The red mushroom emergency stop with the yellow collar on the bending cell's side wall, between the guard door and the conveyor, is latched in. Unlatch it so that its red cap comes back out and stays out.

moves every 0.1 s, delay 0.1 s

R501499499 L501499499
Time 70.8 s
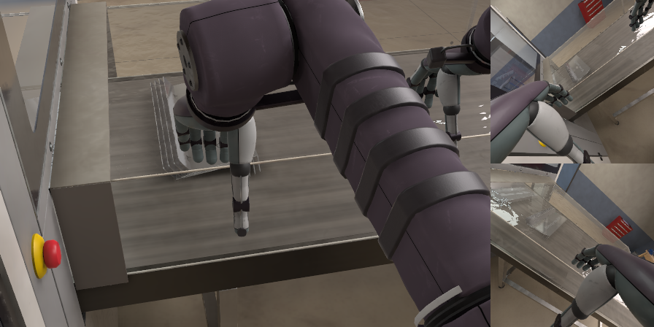C536 R574612427500600500480500598114t515476637i521609641m504609641r487610636l472611618e661570360 L499598374501600500521500402114t515524637i521391641m504391640r487390636l472389618e549577277

L500501500498502502500
L498505502495504504500
L495510505491508507500
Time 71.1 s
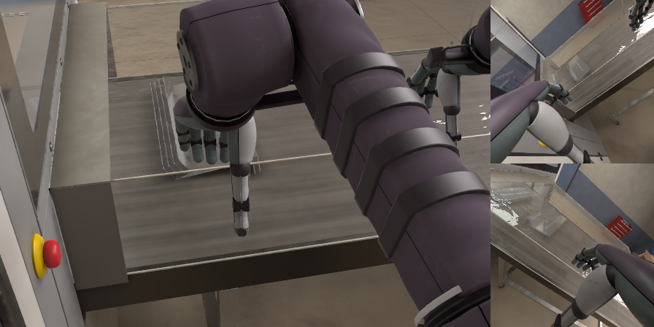C536 R574612427500600500480500598114t515476637i521609641m504609641r487610636l472611618e661570360 L499598374500600500521500402114t515524637i521391641m504391640r487390636l472389618e549577277

R501500500 L492515507487510510500
L489518508485512512500
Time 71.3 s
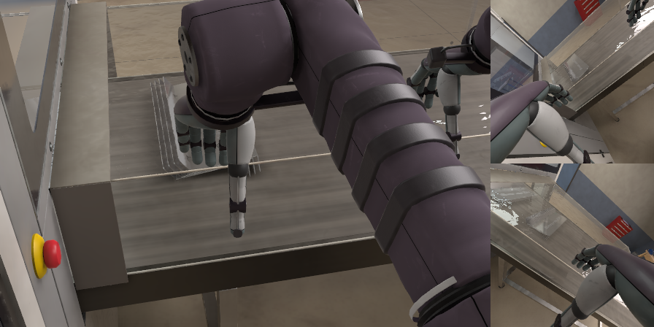C536 R574612427500600500480500598114t515476637i521609641m504609641r487610636l472611618e661570360 L498599374497600496517497402114t515524637i521391641m504391640r487390636l472389618e548576279

L487520508484513513500
L487521508484514514500
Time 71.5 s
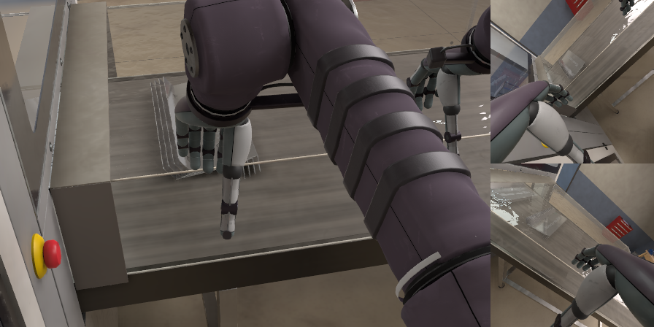C536 R574612427500600500480500598114t515476637i521609641m504609641r487610636l472611618e661570360 L497601375493599490513491401114t515524637i521391641m504391640r487390636l472389618e546575282

L486521508483514514500
L486520507483514514500
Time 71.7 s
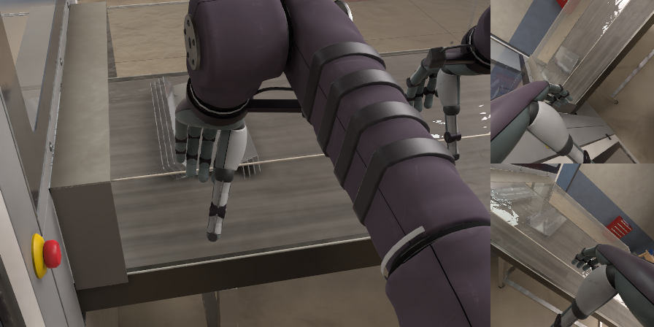C536 R574612427500600500480500598114t515476637i521609641m504609641r487610636l472611618e661570360 L493605376483597481505481402114t515524637i521391641m504391640r487390636l472389618e545574285

L486520507483514513500
L485521507483514513500
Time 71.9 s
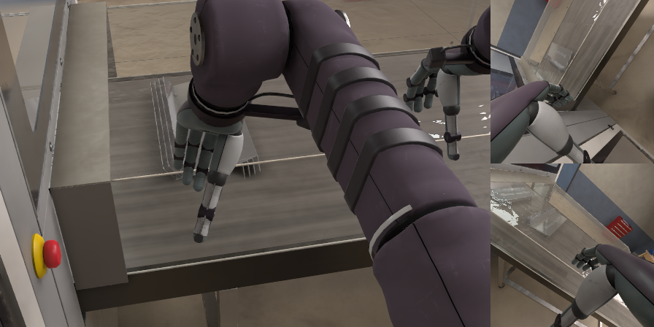C536 R574612427500600500480500598114t515476637i521609641m504609641r487610636l472611618e661570360 L490609377474593473500472404114t515524637i521391641m504391641r487390636l472389618e543573288

L484521506484514513500
L484521506484514514500
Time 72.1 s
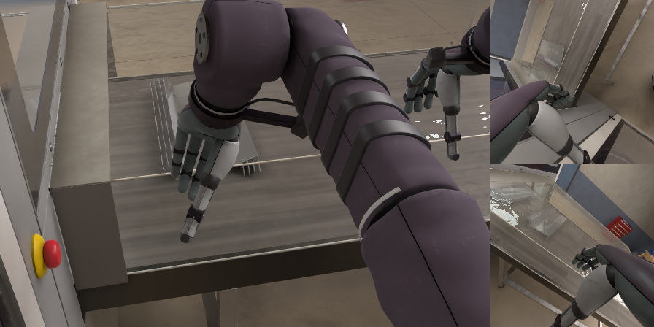C536 R574612427500600500480500598114t515476637i521609641m504609641r487610636l472611618e661570360 L488611377467589469496465406114t515524637i521391641m504391640r487390636l472389618e542572291

L484520505484514514500
L484519505483514514500
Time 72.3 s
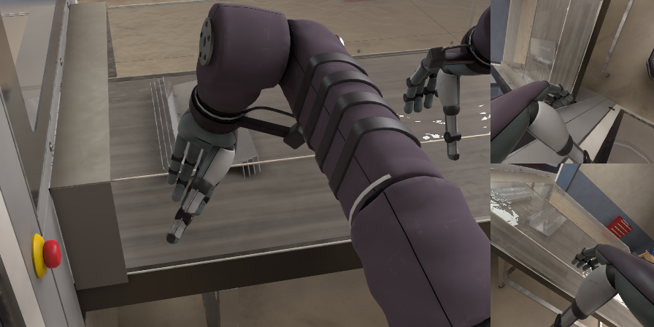C536 R574612428500600500480501598114t515476637i521609641m504609641r487610636l472611618e661570360 L484615378457582462491454411114t515524637i521391641m504391641r487390636l472389618e540572294

L484519504483514514500
L483519504483514514500
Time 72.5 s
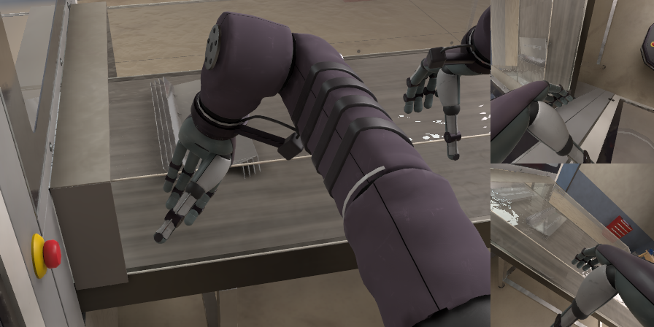C536 R574612427500600500480501598114t515476637i521609641m504609641r487610636l472611618e661570360 L482617379450577460489448415114t515524637i521391641m504391640r487390636l472389618e539571297

L483520503483514514500
L483520503484514513500
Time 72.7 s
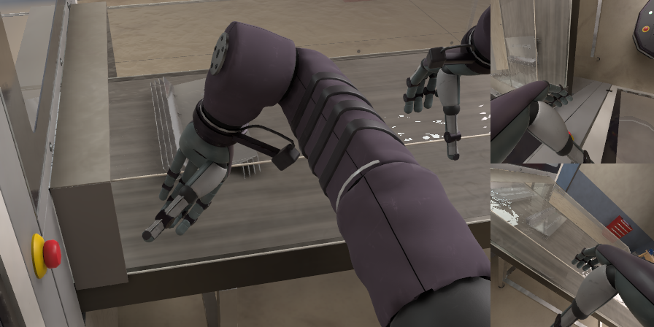C536 R574612428500600500480501598114t515476637i521609641m504609641r487610636l472611618e661570360 L478621380439566456486437423114t515524637i521391641m504391640r487390636l472389618e538571299

L483520503484514513500
L482519502484514513500
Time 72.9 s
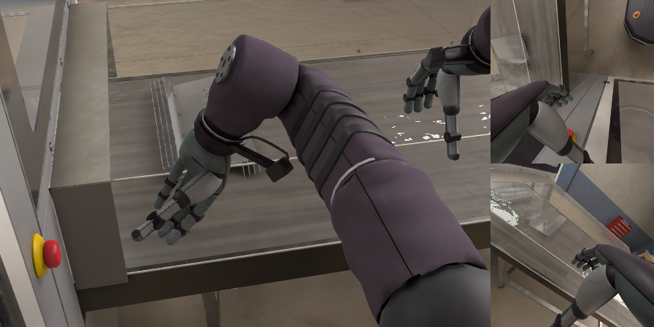C536 R574612428500600500480501598114t515476637i521609641m504609641r487610636l472611618e661570360 L474623380431557456486429431114t515524637i521391641m504391640r487390636l472389618e538571302

L481519501483514514500
L481519501483514514500
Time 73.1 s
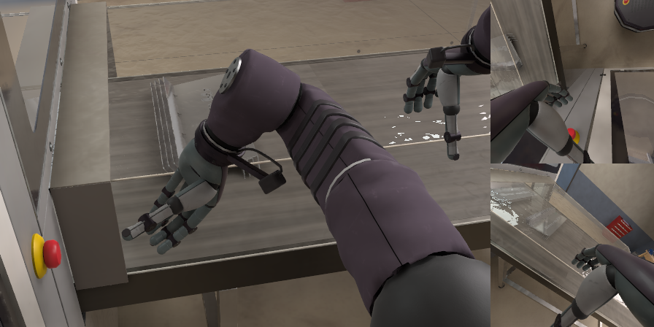C536 R574612428500600500480501598114t515476637i521609641m504609641r487610636l472611618e661570360 L471626381424549456486422438114t515524637i521391641m504391640r487390636l472389618e537571304

L481518500483514514500
L481518500483514513500
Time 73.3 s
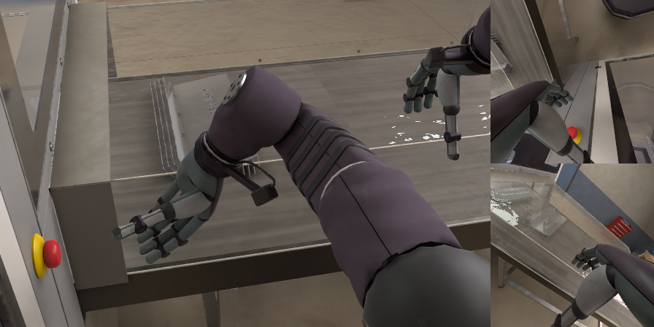C536 R574612428500600500480501598114t515476637i521609641m504609641r487610636l472611618e661570360 L467629381418538458488416447114t515524637i521391641m504391640r487390636l472389618e536571306

L480517499484514513500
L481516499484514513500
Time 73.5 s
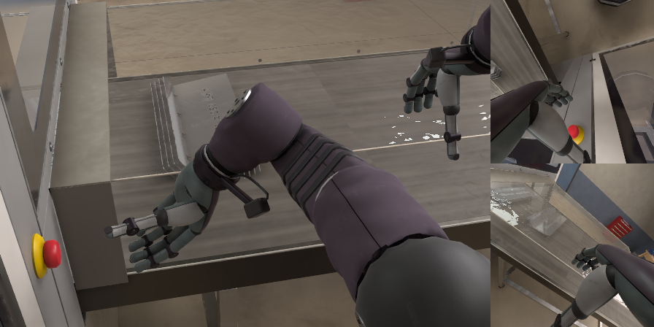C536 R574612428500600500480501598114t515476637i521609641m504609641r487610636l472611618e661570360 L464631382412528461490411456114t515524637i521391641m504391640r487390636l472389618e535571308

L483514498484514513500
L486511498484514512500
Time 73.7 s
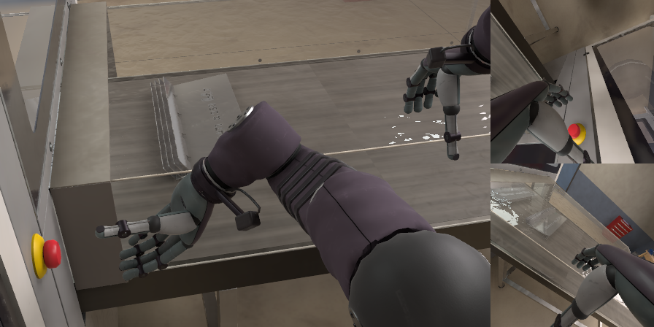C536 R574612428500600500480501598114t515476637i521609641m504609641r487610636l472611618e661570360 L460634382408519466494407465114t515524637i521391641m504391640r487390636l472389618e534571309

L490509498486512511500
L494506498490509508500
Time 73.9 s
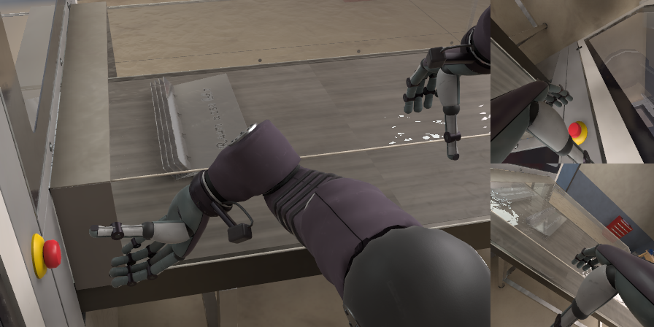C536 R574612428500600500480501598114t515476637i521609641m504609641r487610636l472611618e661570360 L457635382405510472498403474114t515524637i521391641m504391640r487390636l472389618e533571310

hold
hold
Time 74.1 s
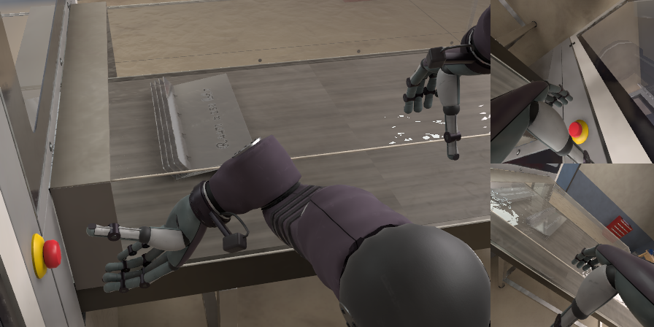C536 R574612428500600500480501598114t515476637i521609641m504609641r487610636l472611618e661570360 L456636382403504476501402479114t515524637i521391641m504391640r487390636l472389618e533571311

L501499499499501501500
hold
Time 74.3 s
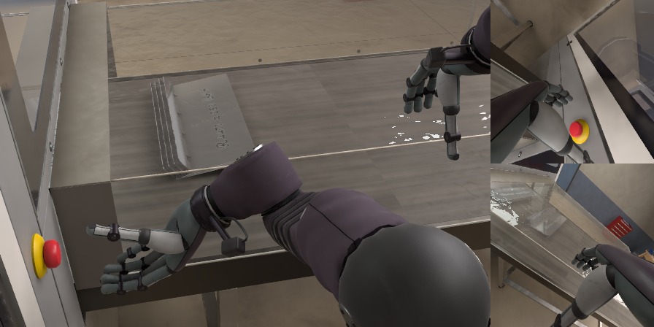C536 R574612428500600500480501598114t515476637i521609641m504609641r487610636l472611618e661570360 L455636382402501479503402482114t515524637i521391641m504391640r487390636l472389618e533571311

hold
hold
hold
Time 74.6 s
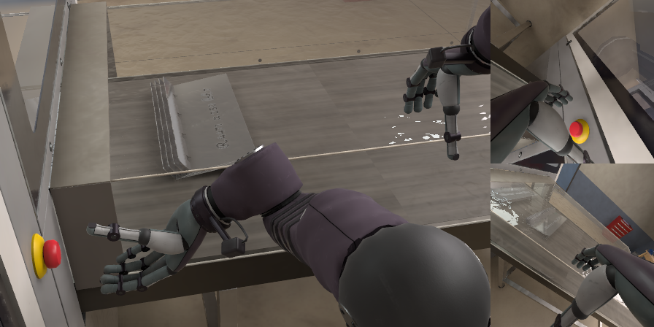C536 R574612428500600500480501598114t515476637i521609641m504609641r487610636l472611618e661570360 L455636382402500479503402483114t515524637i521391641m504391640r487390636l472389618e533571311

hold
L501498498
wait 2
L502498498
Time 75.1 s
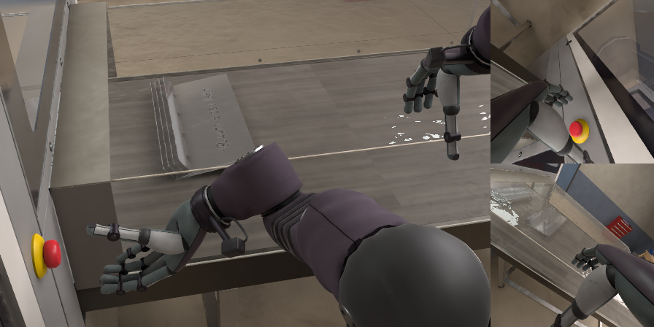C536 R574612428500600499480501598114t515476637i521609641m504609641r487610636l472611618e661570360 L455636382402500479503402483114t515524637i521391641m504391640r487390636l472389618e533571311

hold
hold
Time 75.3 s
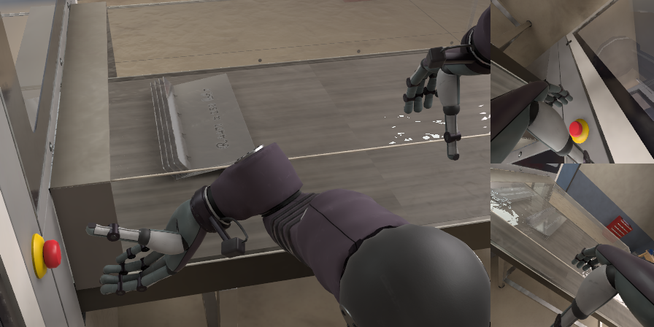C536 R574612428500600500480501598114t515476637i521609641m504609641r487610636l472611618e661570360 L455636382402500479503402483114t515524637i521391641m504391640r487390636l472389618e533571311

L501499499
L499500500t500494502i500507500m500507500r500507500l501505503
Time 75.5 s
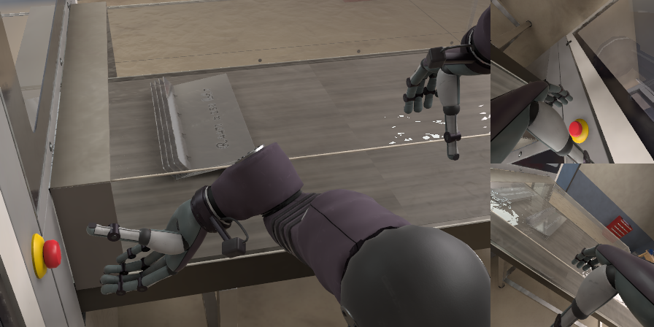C536 R574612428500600500480501598114t515476637i521609641m504609641r487610636l472611618e661570360 L455636382402500479503402483114t515524637i521391641m504391640r487390636l472389618e533571311

L493503505t500489502i500512500m500512500r500512500l501510503
L485505511i500512500m500512500r500512500l500510502
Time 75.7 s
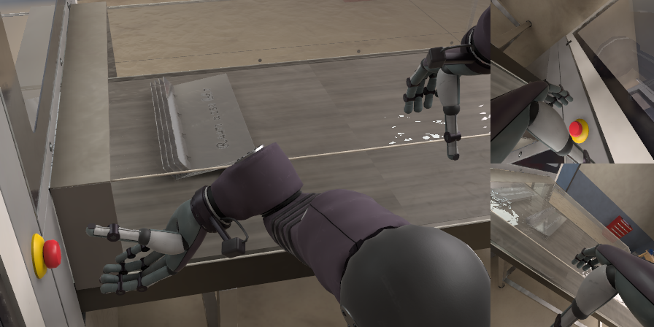C536 R574612428500600500480501598114t515476637i521609641m504609641r487610636l472611618e661570360 L455636382402500479503402483110t515520639i521396641m504395640r488395636l472393620e533571311

L477508515t500487500i500512500m500512500r500512500l500511500
L471509516t500488500i500512500m500512500r500512500l500510499
